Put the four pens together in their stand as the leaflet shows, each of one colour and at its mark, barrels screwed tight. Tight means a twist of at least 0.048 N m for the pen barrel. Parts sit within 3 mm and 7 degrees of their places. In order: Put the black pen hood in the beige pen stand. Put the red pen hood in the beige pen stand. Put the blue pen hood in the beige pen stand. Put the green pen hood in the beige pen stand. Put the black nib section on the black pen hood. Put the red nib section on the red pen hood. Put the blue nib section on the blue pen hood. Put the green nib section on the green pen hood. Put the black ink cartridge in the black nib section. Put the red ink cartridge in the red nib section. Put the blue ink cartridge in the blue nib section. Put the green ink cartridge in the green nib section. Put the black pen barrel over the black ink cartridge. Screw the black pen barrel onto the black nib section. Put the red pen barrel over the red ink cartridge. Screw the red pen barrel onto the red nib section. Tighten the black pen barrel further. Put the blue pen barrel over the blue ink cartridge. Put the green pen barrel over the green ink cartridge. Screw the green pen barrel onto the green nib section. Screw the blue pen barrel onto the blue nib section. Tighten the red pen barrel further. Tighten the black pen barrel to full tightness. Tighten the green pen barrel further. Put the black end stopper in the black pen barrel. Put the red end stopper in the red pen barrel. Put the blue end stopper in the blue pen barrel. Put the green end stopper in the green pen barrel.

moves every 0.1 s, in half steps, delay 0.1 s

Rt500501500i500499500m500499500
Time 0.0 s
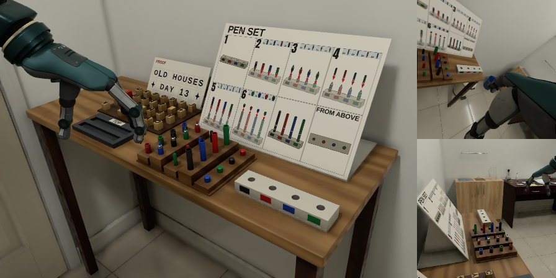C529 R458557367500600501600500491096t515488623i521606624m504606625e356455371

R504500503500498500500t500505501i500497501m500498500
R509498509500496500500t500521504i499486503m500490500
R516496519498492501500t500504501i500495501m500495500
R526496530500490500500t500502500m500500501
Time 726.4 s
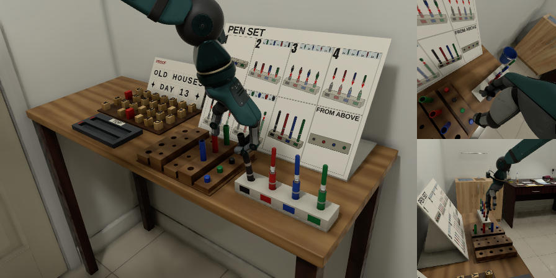C529 R506581401470589535581543460040t515519625i524574626m506575625e420479380

hold
Rm504491498
hold
Ri491505499
hold
hold
hold
Rm504491499
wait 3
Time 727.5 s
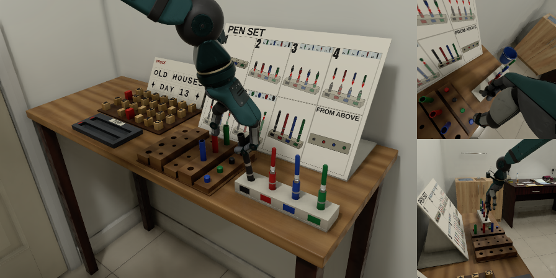C529 R506581401470589535581543460040t515519625i524574625m506575625e420479380

Ri491505500
hold
Ri491506500
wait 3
R500502500500504509500
R507500501497502517500
R514498502497502521500m504490498
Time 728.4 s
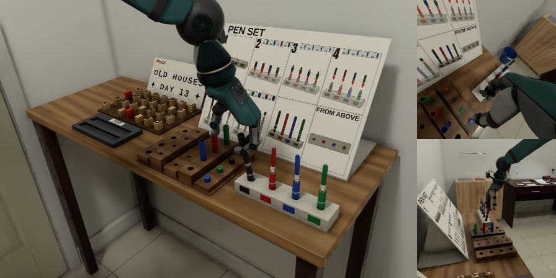C529 R506581401469588535580544460040t515519625i524575625m506575625e421480380

R514496502497502521500
R516494501496496520500
R518494500495488518500
R515496499496482515500
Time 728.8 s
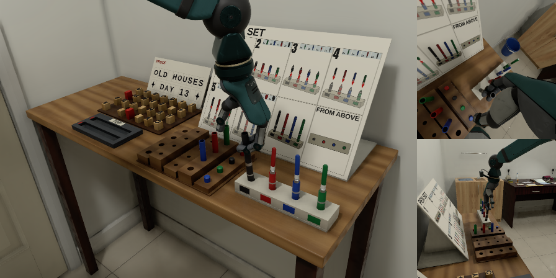C529 R509580402454583532573555460040t515519625i524574625m506574625e429489381

R510498497498476510500
R503498496498468505500i492506500
R500498496499466503500m505492498
R500498496500464500500
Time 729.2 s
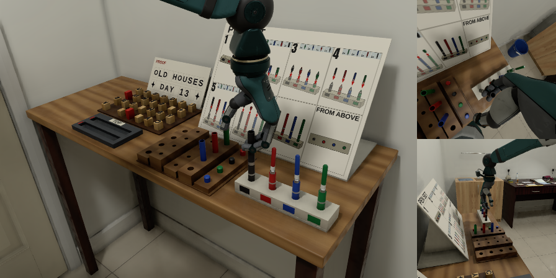C529 R510579401445580522575559471040t515519625i524575626m506574625e432494381

R500500496500464500500
R500500496499464503500i491504500
R502500495499468503500
R502500495500480500500i491503499m505493498
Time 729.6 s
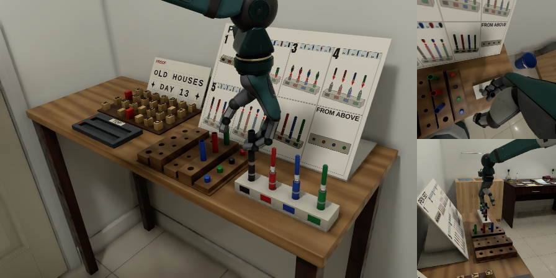C529 R510579399440580505580560494040t515519625i524576626m506573625e434496382

R498500496500492500500i491502499
R499500498
Ri491501499m506494498
Ri491500499
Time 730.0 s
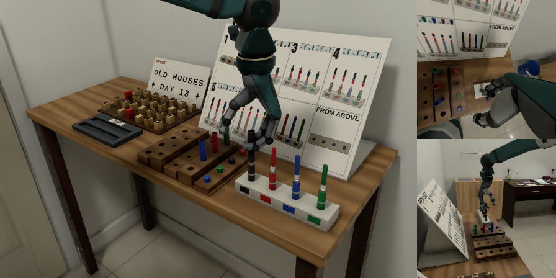C529 R510579399440580501580560499041t515519625i524577625m506573625e434496382

Rm506495498
Ri491499500
hold
Ri499498500m500501500
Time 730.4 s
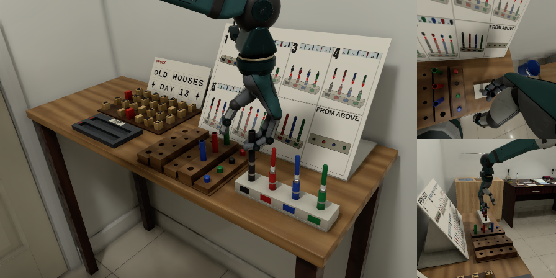C529 R510579399440580501580560499041t515519625i524577625m506573625e434496382

Rt500497501i499502501m500497498
Rt500487502i499513502m499482487
Rt500477500i496522500m500474471
Rt500474497i492525497m501474456
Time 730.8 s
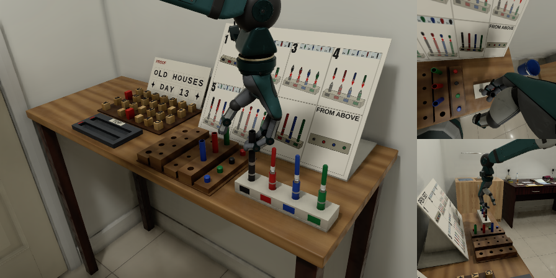C529 R510579399440580501580560499045t515515626i525579627m505569622e434496382

Rt500481497i492519497m502486463
Rm501496479
Ri496502499
hold
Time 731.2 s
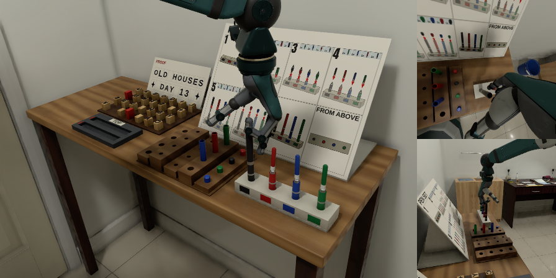C529 R510579399440580501580560499071t515489623i518606624m506544576e434496382

hold
hold
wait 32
R503496501
R506490499
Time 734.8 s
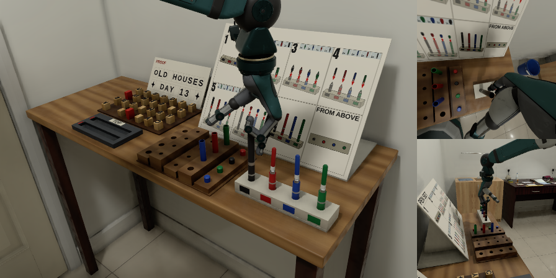C529 R510579399440580501580560498070t515488623i515603625m506544575e434496382

R509480500
R508472498
R506462499
R504456498501500497500
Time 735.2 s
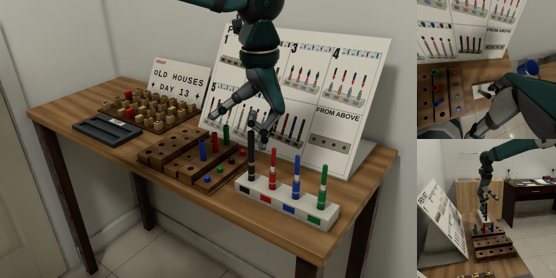C529 R512576399440580501580560498070t515488623i515603625m506544575e434497382

R503464501503498488500
R501478502504494476500
R500486500503492470500
R502490499504492467500
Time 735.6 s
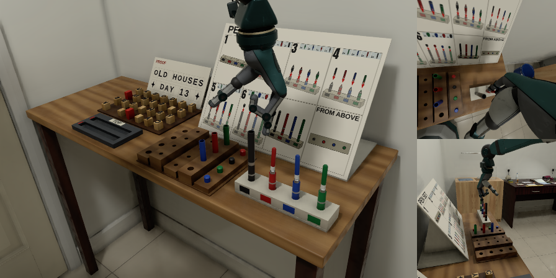C529 R513569399447585501585553501070t515488623i515603625m506544575e430491381

R504494500504492467500
R503498501502492468500
R503502501502492468500
R502506499501492466500t500510502i500493501
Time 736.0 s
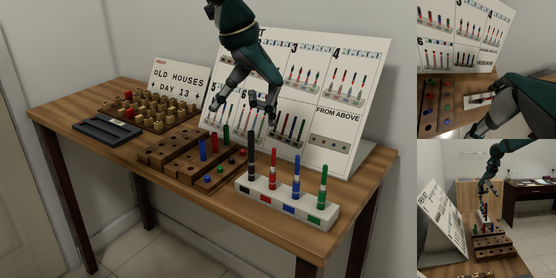C529 R514568399470596501595529508070t515488623i515603625m506544575e419478380

R503510501501492466500t500516502i500487501
R501514502501492466500t500514501
R501518502501494466500t500510500
R501518502500494469500t500508499i500493499
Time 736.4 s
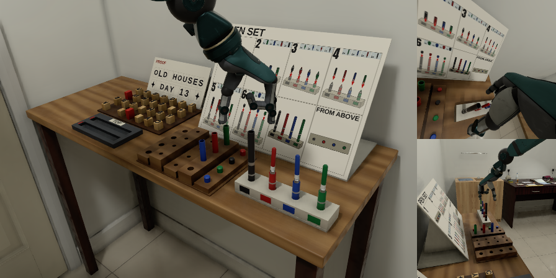C529 R516570399491600501599509513050t515502625i515590626m506544575e415474379

R501512502499496480500t500510500i500490500
Rt500510500i500489500
Rt500510500i500489500
Rt500509500i500489500
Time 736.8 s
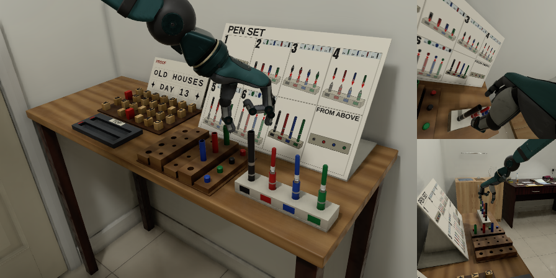C529 R516573399506600501599494516034t515513625i515580626m506544575e413473379

Rt500509500i500494500
Rt500499500
Rt501505498i501491498m500500498
Rt500503499i500495499m500500499
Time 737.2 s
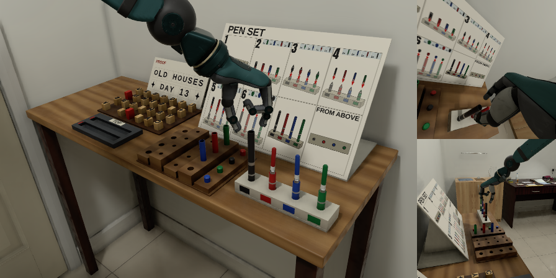C529 R516573399506600501599494516020t515522625i515571626m506543574e413473379

Rt501510498i501491498m500500498
Rt499500501i499503501m500500501
R500498500
R500492500i499505501
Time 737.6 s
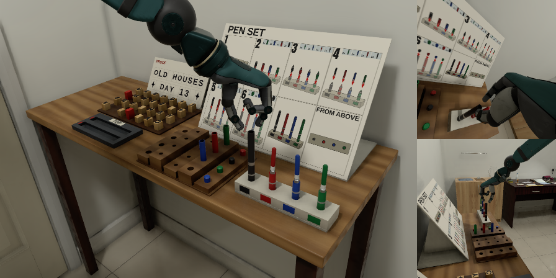C529 R516573399506600501599494516011t516528623i516564624m506543573e413473379

R499484503500500500500t500499500
R492486515500498500500
R482494531500494500500
R473500544500490500500
